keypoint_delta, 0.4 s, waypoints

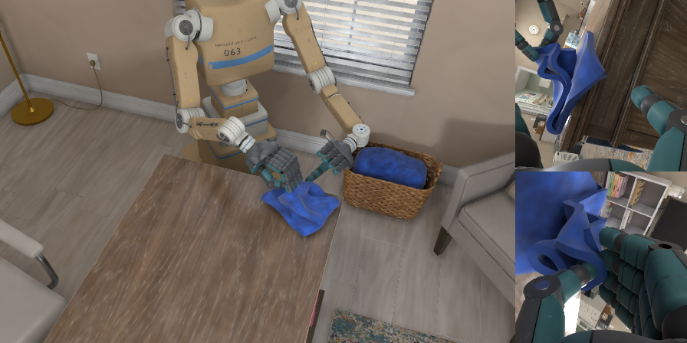R 112 1245 1105, 75 43 -50, 51 -86 2, 0, tips 0 -15 180, 43 8 184, 14 8 184, -14 8 184, -43 8 184. L 225 1381 1269, -72 11 -69, -23 89 39, 150, tips 0 55 180, 43 -121 168, 14 -121 168, -14 -121 168, -43 -121 168. Camera 2145, 0 73 68, 100 0 0

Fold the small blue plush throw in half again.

R492532506504493499501491495t500515494i500494497m500494497r500494497l500494497 L500500500498504501501496498t500501500i500500499m500500499r500500499l500500499
